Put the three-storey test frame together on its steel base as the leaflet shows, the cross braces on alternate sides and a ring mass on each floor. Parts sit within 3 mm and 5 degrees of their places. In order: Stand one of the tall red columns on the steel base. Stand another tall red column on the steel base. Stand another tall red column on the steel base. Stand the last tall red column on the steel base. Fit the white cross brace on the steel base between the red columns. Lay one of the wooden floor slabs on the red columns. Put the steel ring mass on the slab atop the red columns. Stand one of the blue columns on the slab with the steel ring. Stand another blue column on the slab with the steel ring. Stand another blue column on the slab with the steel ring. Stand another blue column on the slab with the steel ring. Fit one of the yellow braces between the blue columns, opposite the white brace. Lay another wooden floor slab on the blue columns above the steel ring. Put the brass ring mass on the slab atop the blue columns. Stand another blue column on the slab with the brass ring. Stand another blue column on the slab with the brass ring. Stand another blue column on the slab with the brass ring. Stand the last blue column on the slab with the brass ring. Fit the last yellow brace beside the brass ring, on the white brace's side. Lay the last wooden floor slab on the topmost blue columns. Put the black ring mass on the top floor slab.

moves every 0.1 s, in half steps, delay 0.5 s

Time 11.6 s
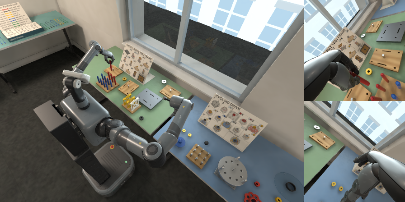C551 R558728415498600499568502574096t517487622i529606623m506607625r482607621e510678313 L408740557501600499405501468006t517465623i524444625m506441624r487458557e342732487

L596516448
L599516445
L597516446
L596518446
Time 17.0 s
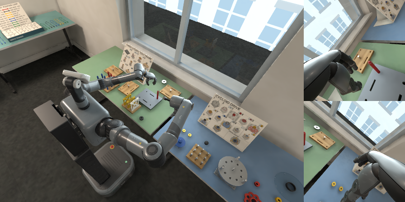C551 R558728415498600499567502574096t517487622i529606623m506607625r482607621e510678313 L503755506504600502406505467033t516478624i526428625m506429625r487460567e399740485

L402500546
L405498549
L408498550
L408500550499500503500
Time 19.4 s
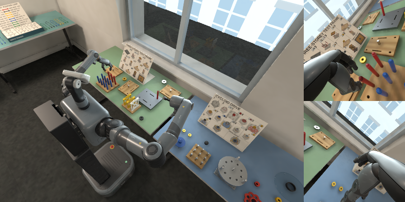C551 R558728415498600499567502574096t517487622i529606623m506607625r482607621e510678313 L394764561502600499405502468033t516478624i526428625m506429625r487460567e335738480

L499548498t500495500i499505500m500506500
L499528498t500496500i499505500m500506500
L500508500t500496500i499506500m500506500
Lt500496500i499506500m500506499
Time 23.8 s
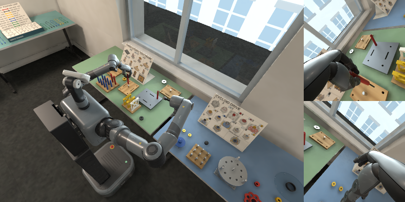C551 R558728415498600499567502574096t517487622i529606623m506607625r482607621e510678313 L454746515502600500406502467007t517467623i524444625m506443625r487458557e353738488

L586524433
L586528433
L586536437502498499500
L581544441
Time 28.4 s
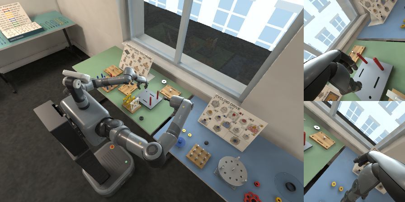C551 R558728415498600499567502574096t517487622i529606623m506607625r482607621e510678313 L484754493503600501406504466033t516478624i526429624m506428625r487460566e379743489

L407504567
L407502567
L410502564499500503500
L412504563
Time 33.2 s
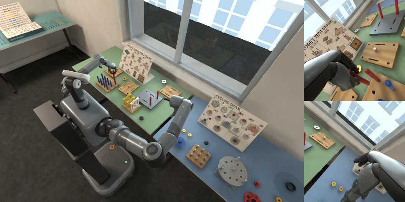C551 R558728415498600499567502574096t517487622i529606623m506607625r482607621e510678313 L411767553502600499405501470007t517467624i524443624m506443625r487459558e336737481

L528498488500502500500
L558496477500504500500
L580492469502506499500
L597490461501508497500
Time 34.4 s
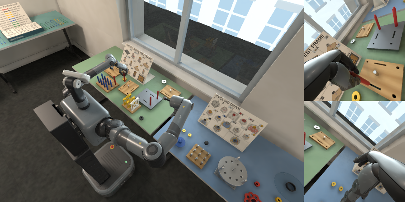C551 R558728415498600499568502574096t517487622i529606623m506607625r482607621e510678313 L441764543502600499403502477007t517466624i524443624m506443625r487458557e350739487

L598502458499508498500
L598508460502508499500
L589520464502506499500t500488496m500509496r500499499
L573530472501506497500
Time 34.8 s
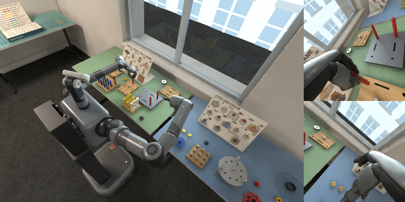C551 R558728415498600499568502574096t517487622i529606623m506607625r482607621e510678313 L463763534503600499401502483007t517466624i524443624m506443625r487458557e365740490

L541538485
L513538495
L498524501
hold
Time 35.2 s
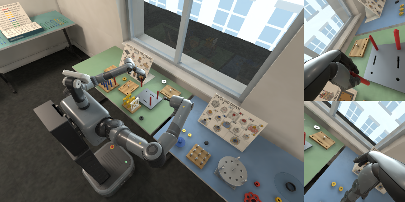C551 R558728415498600499567502574096t517487622i529606623m506607625r482607621e510678313 L485764525503600499401503489007t517466624i524443624m506443625r487458557e382739491

hold
hold
L501500496
L500500494
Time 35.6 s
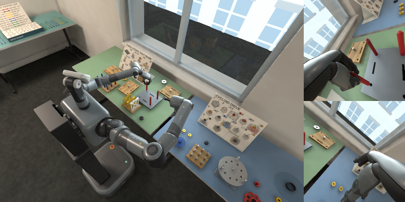C551 R558728415498600499568502574096t517487622i529606623m506607625r482607621e510678313 L495771521503600499400503492007t517467623i524443624m506443625r486457556e391740488

L501504496
L499508498
L501512497
L501514497
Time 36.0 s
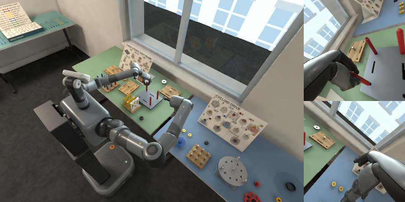C551 R558728415498600499567502574096t517487622i529606623m506607625r482607621e510678313 L495772521504600500400504492007t517467623i524443624m506443625r486457556e390741488

L499512498
L497510499
hold
L500502500
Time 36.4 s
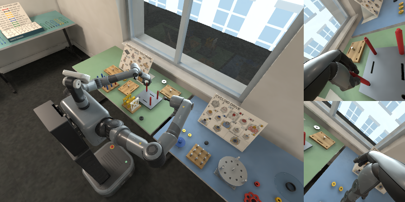C551 R558728415498600499567502574096t517487622i529606623m506607625r482607621e510678313 L495773520504600500400504492007t517467623i524443624m506443625r486457556e390741488

hold
hold
L499500498t500491498i500503499m500507497
L501498496t500497499i500501500m500502499
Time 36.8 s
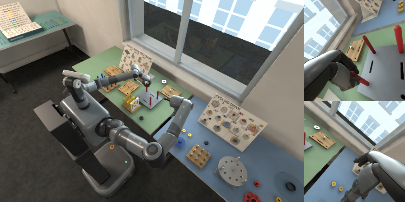C551 R558728415498600499567502574096t517487622i529606623m506607625r482607621e510678313 L495776520504600500400504492007t517467623i524443624m506443625r486457556e390742487

L501498496t500501500i500499500m500499500
Lt500501500i500499500
Lt500502500i500498500m500498500
Lt500502500i500497500m500498500
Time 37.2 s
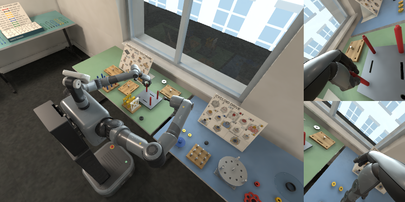C551 R558728415498600499567502574096t517487622i529606623m506607625r482607621e510678313 L495776520504600500400504492007t517467623i524443624m506443625r486457556e390742487

Lt500505500i501493500m500492500r500501502
L500494500t500510499i501488500m500487499r500501505
L500472500t500508500m500489500
L496448499t500505500m500494500r500501505
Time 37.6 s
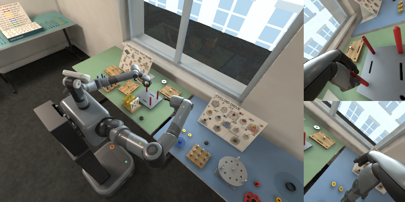C551 R558728415498600499567502574096t517487622i529606623m506607625r482607621e510678313 L495776519504600500400504492010t517469624i524442624m506441625r486457556e390743487

L482428504r500501505
L464420511i500499500r500501505
L433438522r500501504
L410462526
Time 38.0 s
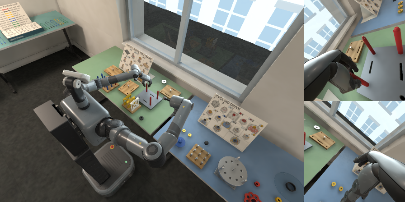C551 R558728415498600499567502574096t517487622i529606623m506607625r482607621e510678313 L495775519504600499400504492026t517475623i525433624m506432625r487458559e390742487

L398478530499502503500
L396486531
L396492531
L396496531
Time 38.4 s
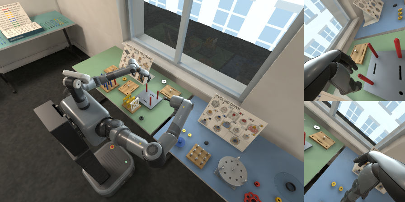C551 R558728415498600499567502574096t517487622i529606623m506607625r482607621e510678313 L491761520504600500400504492033t516478624i526429624m506429625r487459564e387738490

L397498533
L398498535497500503500
L398502535
L397506533
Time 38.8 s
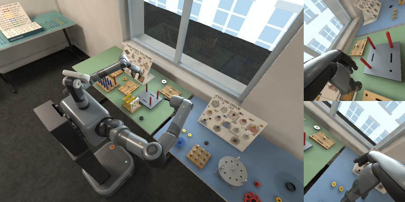C551 R558728415498600499567502574096t517487622i529606623m506607625r482607621e510678313 L468755527504600500400503493033t516478624i526429624m506429625r487460566e371738492

L396508529
L397510526499502503500
L403520526
L413532525
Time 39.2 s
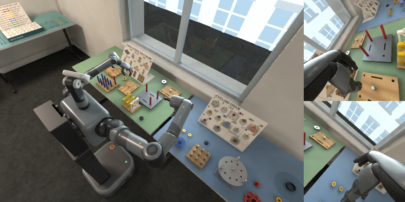C551 R558728415498600499567502574096t517487622i529606623m506607625r482607621e510678313 L445754534503600499400503493033t516478624i526429624m506429625r487460566e354737489

L442540515
L472540506
L490526502
hold
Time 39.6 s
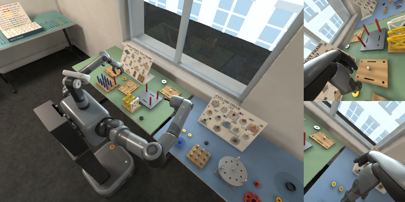C551 R558728415498600499567502574096t517487622i529606623m506607625r482607621e510678313 L423756541502600499400502494033t516478624i526429624m506429625r487460566e341736484

hold
hold
L499506504t500497500i500502500m500503500
L499518509t500495500i500504500m500505500
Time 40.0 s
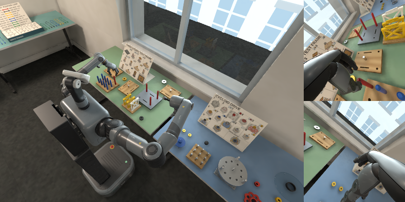C551 R558728415498600499567502574096t517487622i529606623m506607625r482607621e510678313 L412764543502600498400502494033t516478624i526429624m506429625r487460566e334737479

L498536507t500495500m500505500
L499550504t500495500i500504500m500506500
L499548503t500496500i500504500m500506500
L498536501t500496500i500504500m500506500
L498520501t500496500i500504500m500506500
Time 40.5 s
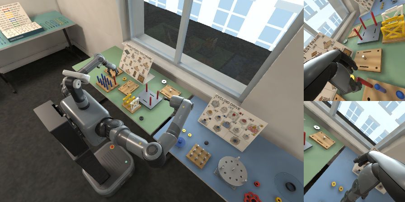C551 R558728415498600499567502574096t517487622i529606623m506607625r482607621e510678313 L411765544502600498400501494032t517478624i526429624m506429625r487460566e334738479

Lt500496500i500504500m500506500
Lt500496500i500504500m500506500
Lt500495500i500504500m500506500
Lt501500500i500505500m500504499
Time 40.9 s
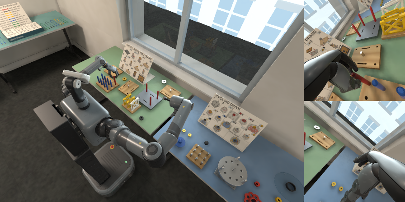C551 R558728415498600499567502574096t517487622i529606623m506607625r482607621e510678313 L411774545501600498400501494020t517472624i525434624m506436625r487460566e335740478

Lt501496499i500501500m500502499
Lt501491497i500503499m500503498r500500498
Lt501485495i500504498m500504497r500500497
Li500506498m500505497
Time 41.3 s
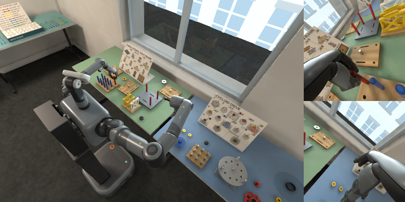C551 R558728415498600499567502574096t517487622i529606623m506607625r482607621e510678313 L411777545502600498400501494010t517468624i525438625m506443625r487460566e335741477

L502492499t501487496i499507497m500506497r500500497
L503482497502502499500r500500497
L507468495
L510462492500502500500i499508498r500500497
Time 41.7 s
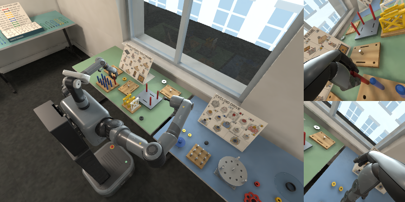C551 R558728415498600499567502574096t517487622i529606623m506607625r482607621e510678313 L411777545502600498400501494008t517467624i525440625m506445625r487460566e335741477

L524462485500506500500
L534468477500508500500
L524482483m500505498r500499498
hold
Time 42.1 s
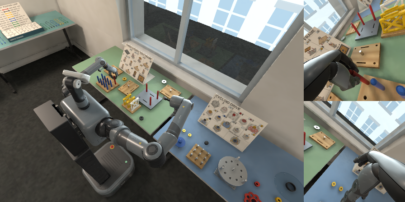C551 R558728415498600499567502574096t517487622i529606623m506607625r482607621e510678313 L412775545502600499400502494006t517465623i525439624m506446624r487460562e335741478

hold
Lt500488496r500499498
L504498499500502500500
L526494484500506500500
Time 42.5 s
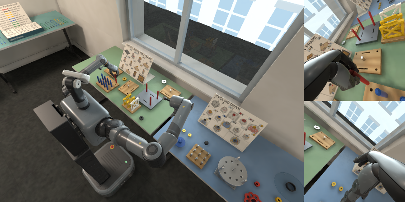C551 R558728415498600499567502574096t517487622i529606623m506607625r482607621e510678313 L416767542502600499400502498006t517465623i525439625m506446624r487460559e336739480

L550492467500510500500
L568492454497514499500
L581488447497518499500
L585488446499520498500
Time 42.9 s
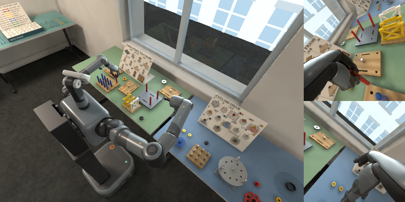C551 R558728415498600499567502574096t517487622i529606623m506607625r482607621e510678313 L417767541502600499400502498006t517465623i525439625m506446624r487459558e337739480

L587490445499520498500
L586490444499520498500
L587490441497518499500
L587492441497518499500
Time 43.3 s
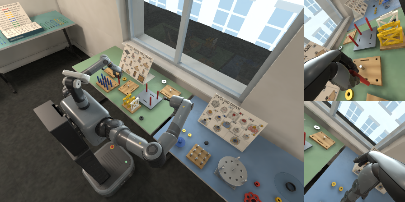C551 R558728415498600499567502574096t517487622i529606623m506607625r482607621e510678313 L427765535502600498400502505006t516465623i525440625m506446624r487458556e341740482

L588496443499520498500
L586502444499520498500
L583508447497518499500
L572522453497516499500
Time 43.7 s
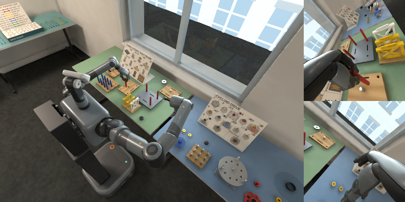C551 R558728415498600499568502574096t517487622i529606623m506607625r482607621e510678313 L446763523502600497402502521006t516465623i525440625m506446624r487458556e352741487

L557536463499512498500
L531540480
L511532494501502497500
L499520498
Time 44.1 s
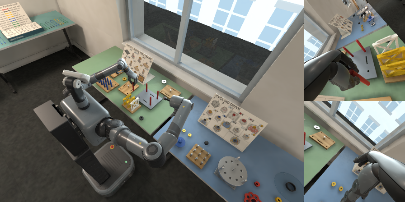C551 R558728415498600499568502574096t517487622i529606623m506607625r482607621e510678313 L465763510502600496406503535006t516465623i525440625m506446624r487458556e367741489

hold
hold
hold
L502502499
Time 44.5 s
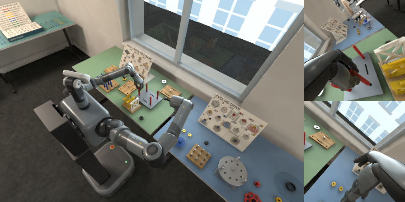C551 R558728415498600499568502574096t517487622i529606623m506607625r482607621e510678313 L478769503501600495410504543005t516465623i525440625m506446624r487458556e377743488

L502506499
L502512499t502488497i499509497m500504499r500499500
L500516500
L500516500
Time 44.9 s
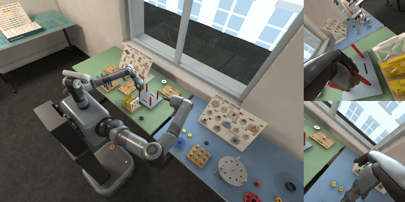C551 R558728415498600499567502574096t517487622i529606623m506607625r482607621e510678313 L478772502502600495410504543005t516465623i525440625m506446624r487458556e377744488

L500512500
hold
hold
L500500500t501491497i499507497m500503498
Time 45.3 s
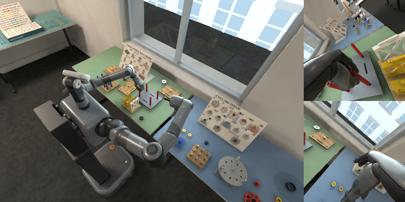C551 R558728415498600499567502574096t517487622i529606623m506607625r482607621e510678313 L478773502502600495410504543006t516465623i525440625m506446625r486458556e377745487

L501498502t500497499i500502499m500501499
Lt500501500i500499500m500499500
Lt500501500i500499500m500499500
Lt500502500i500498500m500498500
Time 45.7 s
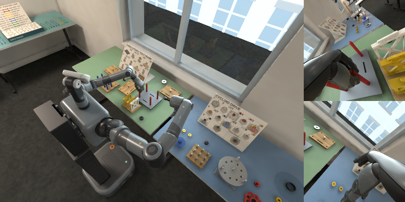C551 R558728415498600499567502574096t517487622i529606623m506607625r482607621e510677313 L478776502502600495410504543005t517465623i525440625m506446625r486457556e377745487

Lt500502500i500498500m500497500
Lt500506500i501495500m500492500r500501502
L500494500t500510500i501490500m500485500r500501505
L500474500i501492500r500501505
L499452498i500496500r500501505
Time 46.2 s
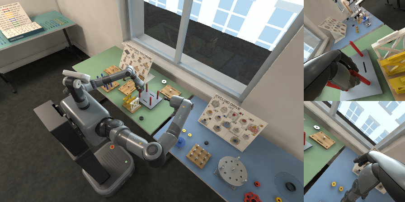C551 R558728415498600499567502574096t517487622i529606623m506607625r482607621e510678313 L478776503502600495410504543008t517467624i525438625m506445625r486457556e377745487

L498434488500502500500r500501505
L493426475500506500500r500501505
L485442446501512502500
L477466419501518502500
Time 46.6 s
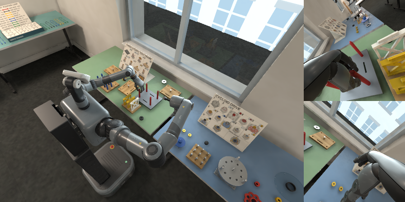C551 R558728415498600499567502574096t517487622i529606623m506607625r482607621e510678313 L478776503502600495410504543016t517470624i525435625m506440625r486458557e377745487

L475486407503520501500
L474498405503522501500
L476510411501520502500
L479522423501518502500e489524483
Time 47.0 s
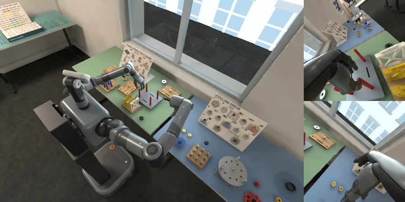C551 R558728415498600499567502574096t517487622i529606623m506607625r482607621e510678313 L478762500502600495411504545032t517477624i526429625m506429625r487459565e378742489

L486532450501512502500
L494534477500506500500
L498522494
hold
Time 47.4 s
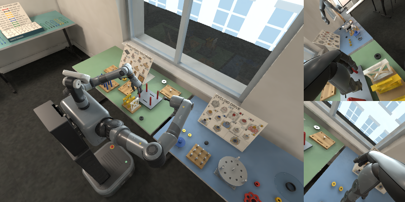C551 R558728415498600499567502574096t517487622i529606623m506607625r482607621e510678313 L473758481501600497418502558032t517478624i526429625m506429625r487459566e375743488

hold
L500500500
L500502500t500497500i500503500m500504500
L499516498t500495500i499506500m500506500
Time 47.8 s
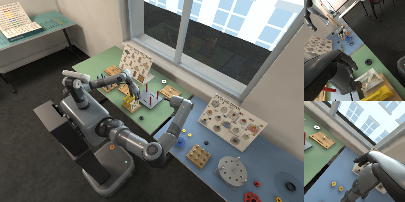C551 R558728415498600499567502574096t517487622i529606623m506607625r482607621e510677313 L470764470500600498424501565032t517478624i526429625m506429625r487459566e372748485

L499530496t500495500
L499530496t500495500i499506500m500506500
L497524499t500496500i499506500m500506500
L498514501t500496500i499506500m500506500
Lt500496500i499506500m500506500
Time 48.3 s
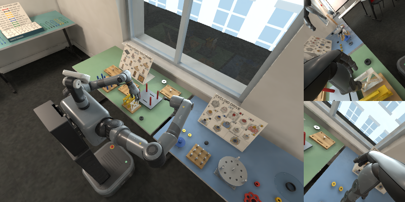C551 R558728415498600499567502574096t517487622i529606623m506607625r482607621e510677313 L470765469500600498424502565030t517477624i526430625m506431625r487459566e372748485

L500500500t500495500i499506500m500506500
Lt500498499i500502499m500502499
Lt501492498i500503499m500503498r500500499
Lt501487496i500505498m500505497r500500497
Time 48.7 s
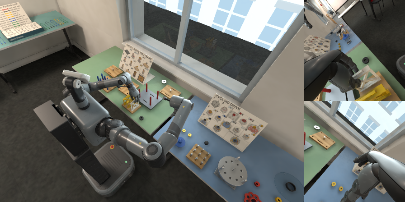C551 R558728415498600499567502574096t517487622i529606623m506607625r482607621e510677313 L469771469500600498424502565016t517471624i525438625m506438625r487459566e370750483

Lt502485496i500506498m500506497
Li499508497m500507497r500500497
L500498500r500500497
L500488500
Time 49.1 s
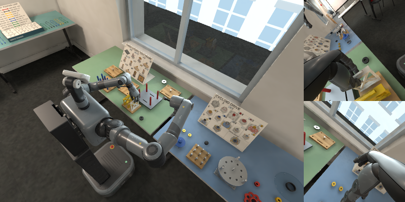C551 R558728415498600499567502574096t517487622i529606623m506607625r482607621e510677313 L469771469500600498424502565013t516471624i525441625m506441625r487459566e370750483

L500476500r500500497
L503462503500494500500
L506454506500486500500t501486496r500500497
L510458509500478500500
